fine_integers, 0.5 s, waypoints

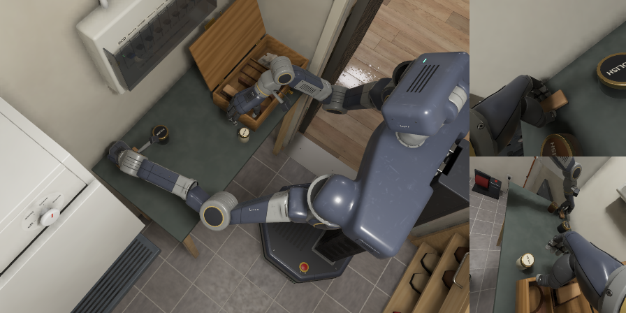R 463 26 971, 1 4 -100, 50 86 4, 60, tips 15 9 124, 21 84 126, 4 84 125, -12 85 122, -28 87 109. L 720 373 876, 3 -5 -100, -100 7 -3, 29, tips 14 -26 124, 21 -70 125, 4 -70 125, -13 -70 122, -27 -67 110. Base. Camera 156 540 2120, 20 -31 -93, -79 -61 3
46306,2648,97083,8151,30301,593,5979,1514,938,12435,2115,8434,12582,430,8399,12538,-1239,8477,12205,-2785,8653,10930,72034,37292,87580,21281,-22899,891,2878,1415,-2631,12409,2075,-7007,12509,377,-7010,12500,-1277,-6983,12163,-2726,-6744,10952,0,0,0

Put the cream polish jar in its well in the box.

44311,4451,93635,10185,29697,58,5997,1517,1085,12435,2114,8294,12582,432,8255,12537,-1238,8336,12206,-2787,8500,10931,72020,37281,87578,21283,-22899,888,1401,1330,-4635,11811,2055,-5865,12229,402,-6436,12325,-1240,-6628,12081,-2731,-6725,10950,9,-1,0
